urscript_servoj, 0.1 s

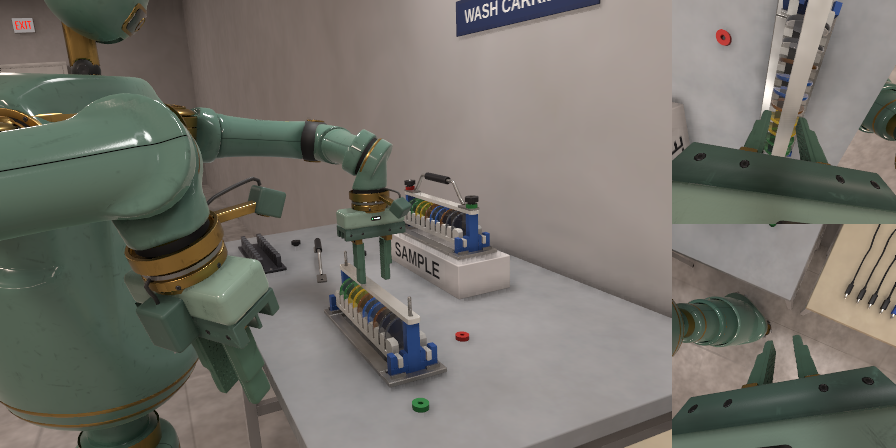R joints 93 92 -83 137 -109 90 136, 329 -318 202, 14 27 -95, 88 -48 0, 26. L joints 85 42 -87 112 115 -107 39, 428 164 119, -1 -2 -100, -91 -42 2, 36. Torso joints 356. Base. Camera 466 -705 434, -11 96 -24, 99 9 -8
servoj([1.6190, 1.6130, -1.4552, 2.3931, -1.8964, 1.5661, 2.3785]) # right
rq_move(195) # right
servoj([1.4806, 0.7321, -1.5227, 1.9572, 2.0122, -1.8636, 0.6768]) # left
rq_move(172) # left
set_torso([0.356])
set_base([0.000, 0.000, 0.0000])

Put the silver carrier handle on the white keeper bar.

servoj([1.6192, 1.6129, -1.4548, 2.3944, -1.8971, 1.5669, 2.3798]) # right
servoj([1.4652, 0.8728, -1.5003, 2.0033, 2.0145, -1.8693, 0.5493]) # left
